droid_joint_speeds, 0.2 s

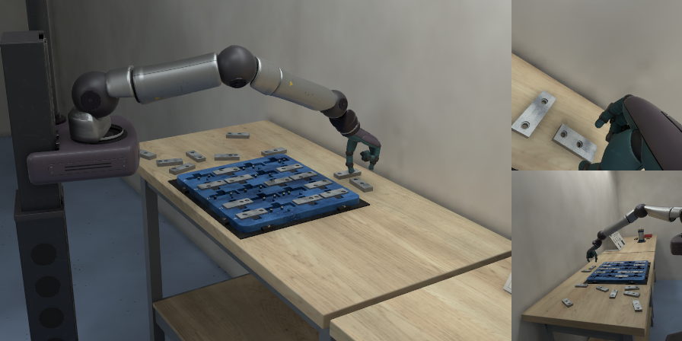R joints 17 78 45 52 -63 30 20, 796 44 61, 0 0 -100, 99 17 0, 33, tips 15 13 124, 15 80 125, 6 43 74, -10 40 66, -21 39 60. Torso joints 761. Base. Camera -11 -1737 810, 25 90 -37, 96 -26 0

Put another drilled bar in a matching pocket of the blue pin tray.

[-0.04, 0.07, -0.02, -0.06, -0.01, -0.03, 0.00, 0.67, 0.000, 0.012, 0.001, 0.000, -0.012, 0.000, 0.000, 0.000, 0.000, 0.000, 0.000, 0.000, 0.000, 0.000, 0.000, 0.000, 0.000, 0.000, 0.00]
